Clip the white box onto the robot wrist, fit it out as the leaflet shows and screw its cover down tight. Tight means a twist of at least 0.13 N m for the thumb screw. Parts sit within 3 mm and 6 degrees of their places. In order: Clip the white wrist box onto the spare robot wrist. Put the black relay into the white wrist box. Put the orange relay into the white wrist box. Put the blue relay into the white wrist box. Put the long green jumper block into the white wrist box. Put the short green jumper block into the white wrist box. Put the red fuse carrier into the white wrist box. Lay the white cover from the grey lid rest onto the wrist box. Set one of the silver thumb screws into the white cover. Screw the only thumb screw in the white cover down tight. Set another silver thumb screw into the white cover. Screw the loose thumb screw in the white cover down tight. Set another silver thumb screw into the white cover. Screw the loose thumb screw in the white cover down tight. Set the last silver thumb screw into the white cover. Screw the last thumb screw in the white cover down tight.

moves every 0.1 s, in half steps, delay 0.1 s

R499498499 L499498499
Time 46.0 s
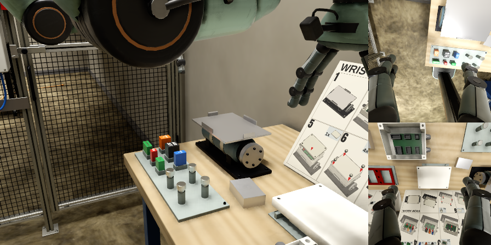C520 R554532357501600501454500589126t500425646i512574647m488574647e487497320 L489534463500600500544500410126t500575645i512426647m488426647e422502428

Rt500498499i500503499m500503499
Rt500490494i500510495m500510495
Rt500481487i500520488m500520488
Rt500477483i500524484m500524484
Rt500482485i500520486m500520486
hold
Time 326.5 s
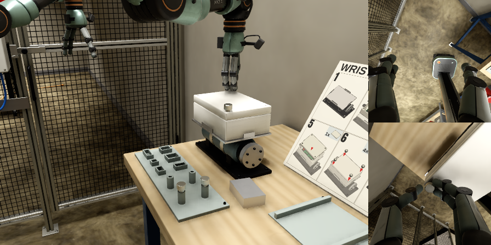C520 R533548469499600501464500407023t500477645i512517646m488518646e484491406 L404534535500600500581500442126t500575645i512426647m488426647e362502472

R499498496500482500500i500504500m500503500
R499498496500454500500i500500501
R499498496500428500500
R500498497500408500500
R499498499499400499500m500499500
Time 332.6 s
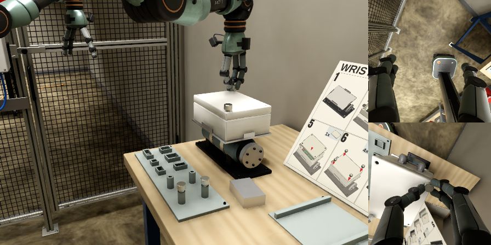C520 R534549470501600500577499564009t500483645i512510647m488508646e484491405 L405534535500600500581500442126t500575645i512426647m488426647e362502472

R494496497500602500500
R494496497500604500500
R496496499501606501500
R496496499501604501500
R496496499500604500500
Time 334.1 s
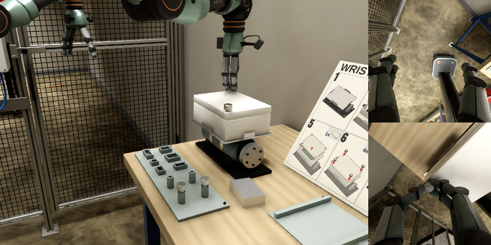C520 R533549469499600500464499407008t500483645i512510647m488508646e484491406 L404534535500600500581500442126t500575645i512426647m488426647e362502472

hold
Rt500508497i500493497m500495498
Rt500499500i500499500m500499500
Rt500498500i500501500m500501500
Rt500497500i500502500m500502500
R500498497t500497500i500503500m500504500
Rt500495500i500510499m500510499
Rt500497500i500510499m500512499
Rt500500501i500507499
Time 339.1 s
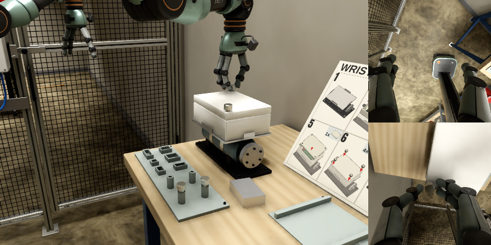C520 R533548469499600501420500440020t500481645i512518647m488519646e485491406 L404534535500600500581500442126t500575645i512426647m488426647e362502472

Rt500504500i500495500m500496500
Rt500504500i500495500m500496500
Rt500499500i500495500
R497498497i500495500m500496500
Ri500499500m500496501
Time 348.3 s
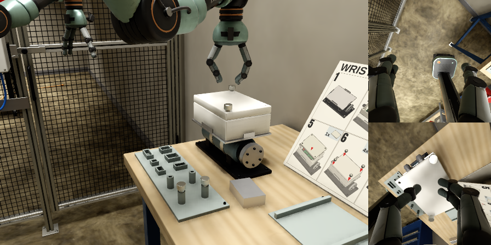C520 R529541455501600500600499494033t500474645i512524646m488524647e482500394 L404534535500600500581500442126t500575645i512426647m488426647e362502472

R479502437499416501500
R480500439500418500500
R480500436500418500500
R480500436499418501500
R480500436499418501500
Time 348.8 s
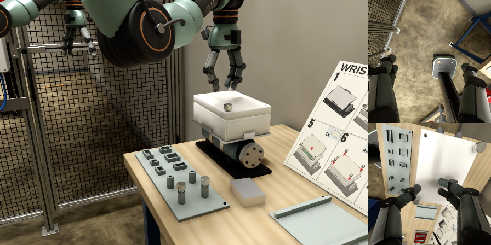C520 R523542437502600500569499573033t500474645i512524646m488524647e479508373 L404534535500600500581500442126t500575645i512426647m488426647e363502473

R476502434500418500500
R476502434500420500500
R476502434499418499500
R477504436499420499500
R477504436499418501500
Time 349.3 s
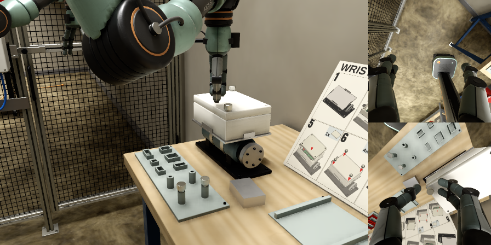C520 R516543419502600501498499600033t500474645i512524646m488524647e480508351 L404534535500600500581500442126t500575645i512426647m488426647e363502473

R480506436499418501500
R481512440500420500500
R483526447500420500500
R484540454500418500500
R485548462500418500500
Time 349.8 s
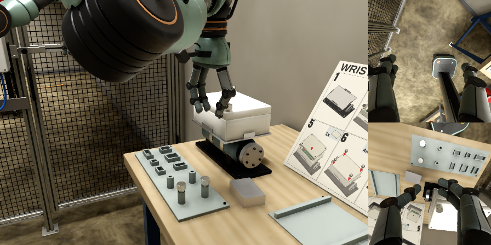C520 R512549404501600502428499569033t500474645i512524646m488524647e482500330 L404533535500600500581500442126t500575645i512426647m488426647e363502473

R487550463500418500500
R489552463500420500500
R491554464499418499500
R492556474499418499500
R495556489500418500500
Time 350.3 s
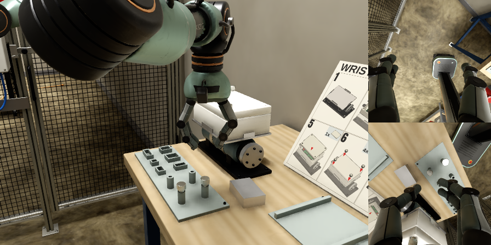C520 R509563395500600501400500506033t500474645i512524646m488524647e478499322 L404534535500600500581500442126t500575645i512426647m488426647e363502473

R496554496500418500500
R497548500501420499500
R499534499501434499500
R499520499499454499500
R499508499500474500500
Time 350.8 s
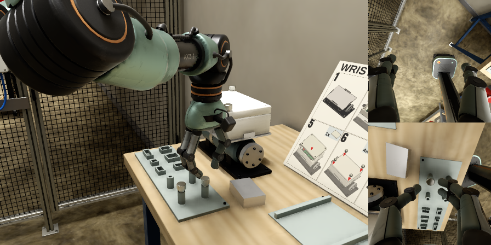C520 R509575394499600501419500441033t500474645i512524646m488524647e471504325 L404534535500600500581500442126t500575645i512426647m488426647e363502473

hold
R499498499
hold
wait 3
R499498501
hold
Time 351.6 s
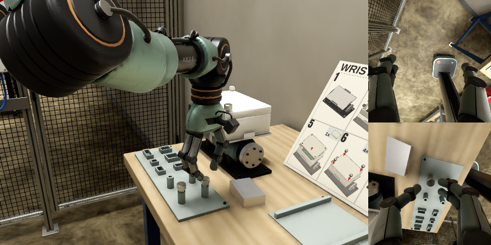C520 R509576394499600501423499436033t500474645i512524646m488524647e470504326 L404534535500600500581500442126t500575645i512426647m488426647e363502473

R499498499
hold
hold
R500506497
R500514497
R500518497
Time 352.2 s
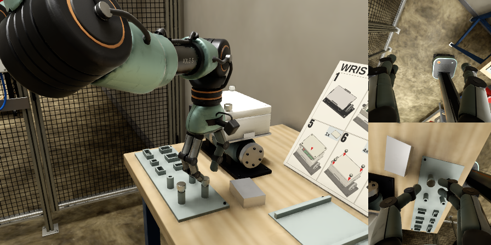C520 R509578394498600501423499436033t500474645i512524646m488524647e470505327 L404534535500600500581500442126t500575645i512426647m488426647e363502473

R501518496499500499500
R501514496
R499510496
hold
R499500499
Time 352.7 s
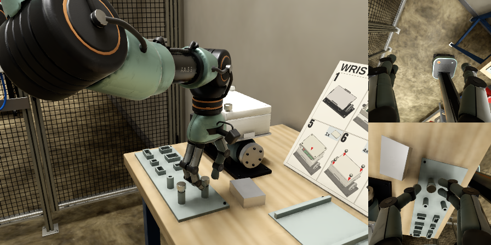C520 R510581393499600500423499436033t500474645i512524646m488524647e468506328 L404534535500600500581500442126t500575645i512426647m488426647e363502473

R499500499
hold
R499498499
hold
Rt500505500i500495500m500495500
hold
Rt500505500m500495500
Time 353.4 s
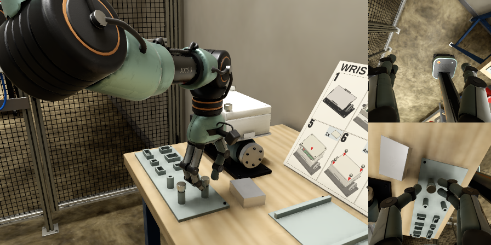C520 R510582393499600500423499436027t500478645i512521646m488521647e468506328 L404534535500600500581500442126t500575645i512426647m488426647e363502473

Rt500505500i500495500m500495500
Rt500505500i500496500m500495500
Rt500505500i500496500m500495500
Rt500505500i500495500m500494500
Rt500505500m500494500
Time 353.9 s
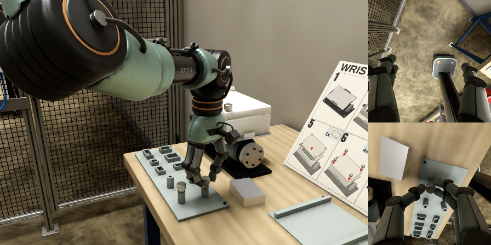C520 R510582393499600500423499436014t500484645i512516646m488515647e468506328 L404534535500600500581500442126t500575645i512426647m488426647e363502473

Rt500499500i500495500m500499499
Rt500501500i500499500m500498499
Rt500507497i500496498m500493497
Rt500514495i500493497m500489497
hold
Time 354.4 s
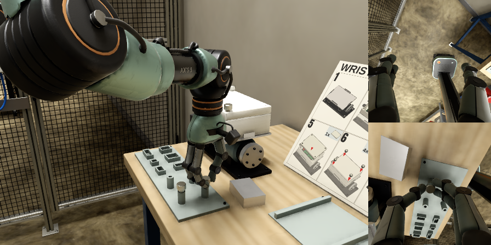C520 R510582393499600500423499436010t500486645i512512646m488514647e468506328 L404534535500600500581500442126t500575645i512426647m488426647e363502473

Rm500490496
Rm500489496
Rt500510495
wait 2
R499494499
R499490499
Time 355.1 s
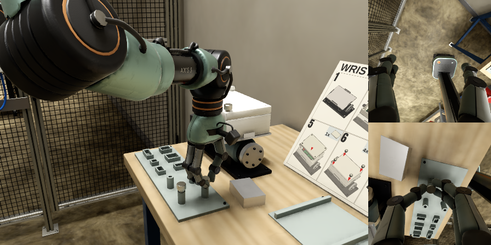C520 R510581393499600500423499436009t500487645i512512646m488514647e468506328 L404534535500600500581500442126t500575645i512426647m488426647e363502473

R500484500
R500478500
R499472501
R499466501
R499470499
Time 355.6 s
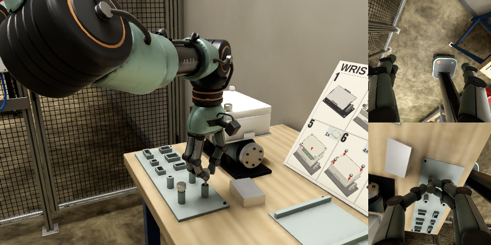C520 R510575394499600500423499436009t500487645i512512646m488514647e471504326 L404534535500600500581500442126t500575645i512426647m488426647e363502473

R499472499
R499462501
R497448506
R494442523503500497500
R491446537504500496500
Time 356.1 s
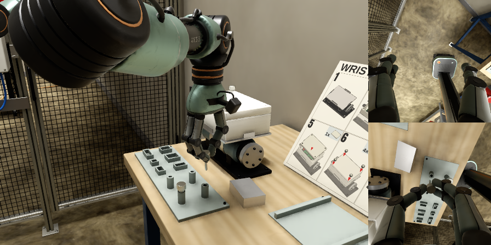C520 R509564396500600501423501436009t500487645i512512646m488514647e475501324 L404534535500600500581500442126t500575645i512426647m488426647e363502473

R486448549506502494500
R483452555506502494500
R483452558506500494500
R488452556506500494500
R489452555507500493500
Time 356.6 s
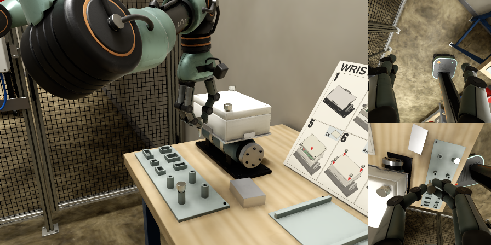C520 R506551411505600507423508437009t500487645i512512646m488514647e470509337 L404534535500600500581500442126t500575645i512426647m488426647e363502473

R489456555506502494500
R492462561504502496500
R496470565501500499500
R496478568
R497484569497500503500
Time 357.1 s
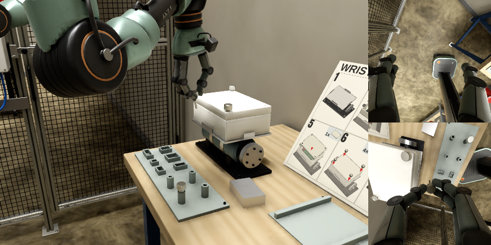C520 R504542429508599510423512438009t500487645i512512646m488514647e462515360 L404534535500600500581500442126t500575645i512426647m488426647e363502473

R500484569497500503500
R503484569497500503500
R506488567496500504500
R510494568494500506500
R516502563493500507500
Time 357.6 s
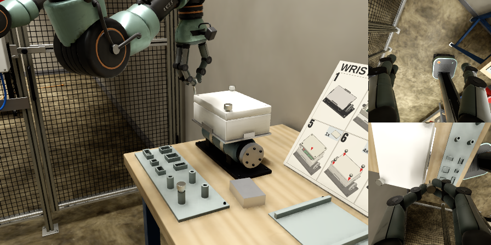C520 R505539449503600505422506437009t500487645i512512646m488514647e461511386 L404534535500600500581500442126t500575645i512426647m488426647e363502473

R519504554493500507500t500510496i500493497m500488495
R513502540496500504500t500512495i500491496m500486494
R508502523499500501500t500513494i500490496m500485493
R503500509t500512495i500492497m500487494
Rt500510496i500494498m500489495
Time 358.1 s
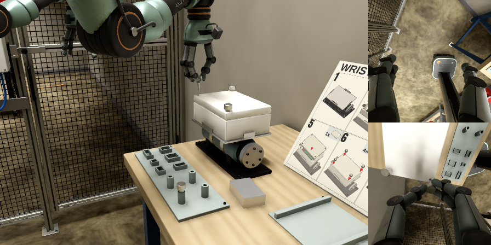C520 R509540459499600500422500437009t500487645i512512646m488513647e465506396 L404534535500600500581500442126t500575645i512426647m488426647e363502472

Rm500489496
hold
R500498497
hold
R501498496
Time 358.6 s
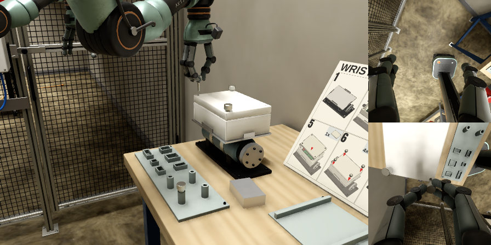C520 R509540459500600501422500437009t500487645i512512646m488514647e465506396 L404534535500600500581500442126t500575645i512426647m488426647e363502473

hold
R499500496
hold
hold
hold
R500498497499500501500
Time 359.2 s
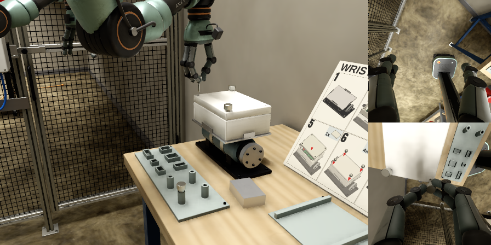C520 R509540458500600501422500437009t500487645i512512646m488514647e465506395 L404534535500600500581500442126t500575645i512426647m488426647e363502472

R500500497
R499504499499500504500
R500506500
R500504500500500503500
R499502499500500503500
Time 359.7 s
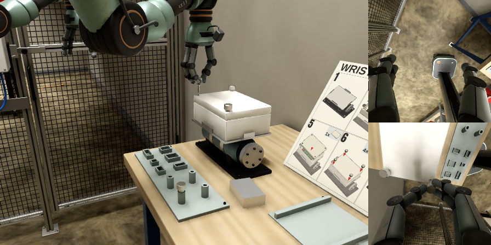C520 R509542458497600499422497437009t500487645i512512646m488514647e467506396 L404534535500600500581500442126t500575645i512426647m488426647e363502472

R499500499
hold
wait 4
R499496499
hold
R499498499
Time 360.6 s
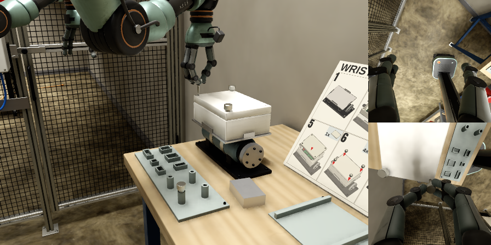C520 R509542459496600499422497437009t500487645i512512646m488514647e467505396 L404534535500600500581500442126t500575645i512426647m488426647e363502472

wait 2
R497500497
R496502496
R496504496
R497504497
R500506497
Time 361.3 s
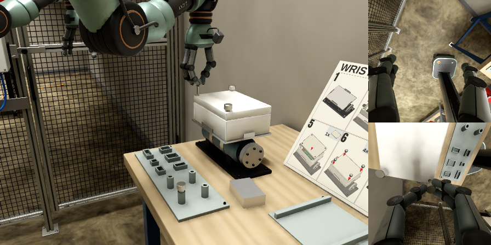C520 R508543458496600499422496437009t500487645i512512646m488514647e466506396 L404534535500600500581500442126t500575645i512426647m488426647e363502472

R500508497
R500510497
R499510499
R497510497
R497510497
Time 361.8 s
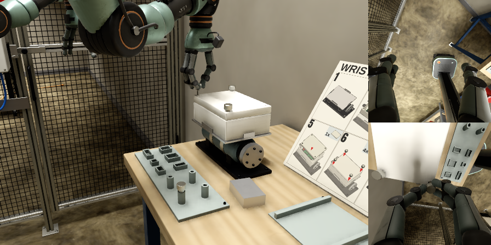C520 R508546458496600499422496437009t500487645i512512646m488514647e466506395 L404534535500600500581500442126t500575645i512426647m488426647e363502472

R500508497
R500506497
R499504499
R499504499
R499504499
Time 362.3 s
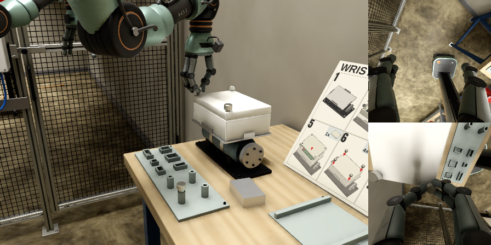C520 R508548458496600499422496437009t500486645i512512646m488513647e466506395 L404534535500600500581500442126t500575645i512426647m488426647e363502472

R497502497
R499498499m500488495
R499498499t500511496i500493498m500487495
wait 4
R496498499t500509497i500495498m500491497
Rt500503499i500498499m500497499
R496500499501500499500t500499500i500501500m500501500
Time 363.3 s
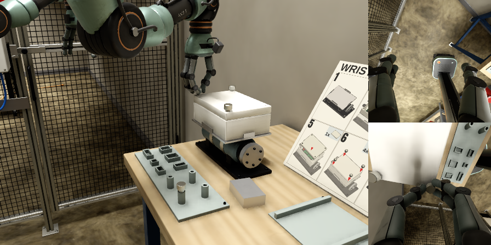C520 R508548458496600499422497437010t500486646i512512646m488513647e466507395 L404534535500600500581500442126t500575645i512426647m488426647e363502473

R494500497501500496500t500498500i500502500m500502500
R493498498501500496500t500497500i500504500m500503500
R493498498t500497500i500505500m500505500
R496498499501500499500t500497499
hold
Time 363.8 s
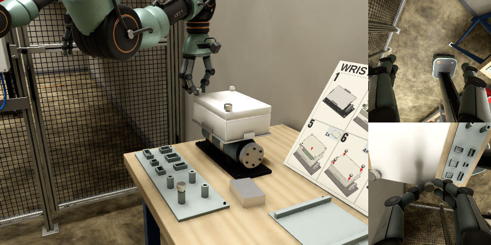C520 R507549459499600501422499437020t500481646i512516646m488518647e464507394 L404534535500600500581500442126t500575645i512426647m488426647e363502473

hold
Ri500501500
Ri500501500
hold
R500498497t500503501i500497501m500495500
R501498496t500504501i500496501m500494500
R504496496t500504500i500496500
Rt500501500i500494500m500494500
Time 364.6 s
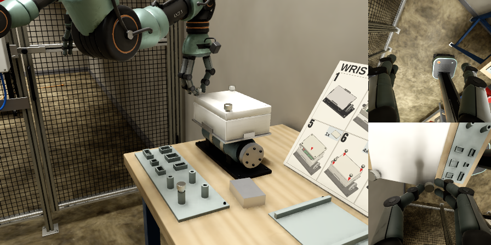C520 R508548458499600501422500437016t500482646i512516647m488515647e464507394 L404534535500600500581500442126t500575645i512426647m488426647e363502473

Ri500494500m500494500
Rt500499500m500499500
R500500497500506500500t500504499i500498499m500496498
R500500497500530500500t500510497i500495497m500493497
R501500499500560500500t500513495i500493496m500491496
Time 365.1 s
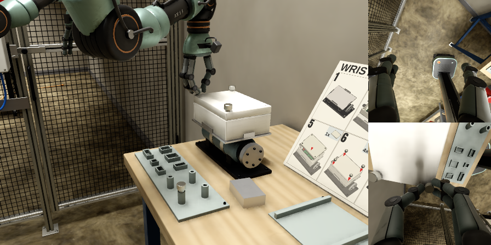C520 R508548458499600501419499441012t500483646i512511647m488512647e464507394 L404534535500600500581500442126t500575645i512426647m488426647e363502473

R499498499500584500500m500491496
R499498499500598500500i500493497m500489496
R499498499500602500500t500510496
R499498499500604500500t500511496i500492497
R499498499500604500500t500512495i500491497m500488495
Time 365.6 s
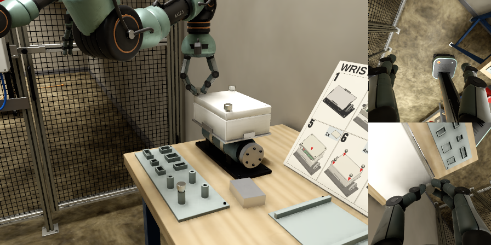C520 R508549458500600501402499522010t500485645i512510646m488512647e464507394 L404534535500600500581500442126t500575645i512426647m488426647e363502473

R500498497500604500500t500514494i500490496m500487495
R501498499500604500500t500515494m500486495
R501498499500604500500
R501498499501604499500
R501498499501606499500
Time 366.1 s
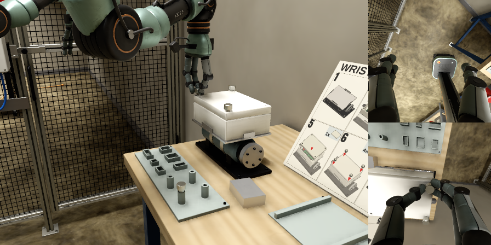C520 R508549459500600501455499589009t500485645i512510646m488511647e464507394 L404534535500600500581500442126t500575645i512426647m488426647e363502473

R501498499500604500500
R503498497500604500500
R503498497500606500500
R503498497500602500500
R503498497500604500500
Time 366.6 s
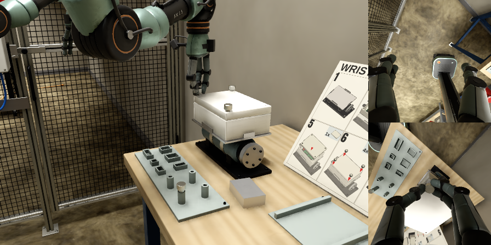C520 R508549459501600500559499581009t500484645i512510646m488511647e464507394 L404534535500600500581499442126t500575645i512426647m488426647e363502473

R503498497500606500500
R503498497500604500500
R501498496500604500500
R501496496500606500500
R501496496500606500500
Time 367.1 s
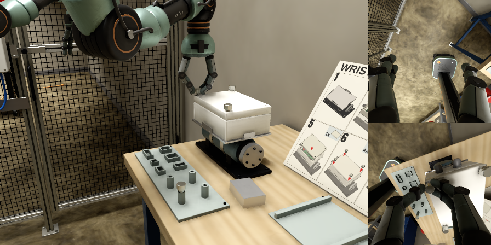C520 R508549459500600499600500505009t500484645i512510646m488511647e464507394 L404534535500600500581499442126t500575645i512426647m488426647e363502473

R501496496500604500500
R501496496500604500500
R501498496500604500500
R501498496500604500500
R501496496500604500500
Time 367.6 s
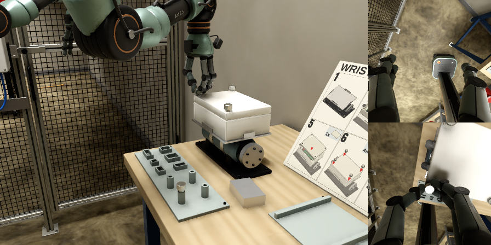C520 R509549458499600499550500414009t500484646i512509646m488511647e465507394 L404534535500600500581499442126t500575645i512426647m488426647e363502472

R501496496500602500500
R501498496499592499500t500516493i500492497m500487494
R500498497499574499500
R500498497501544499500
Rt500513494i500494498m500488495
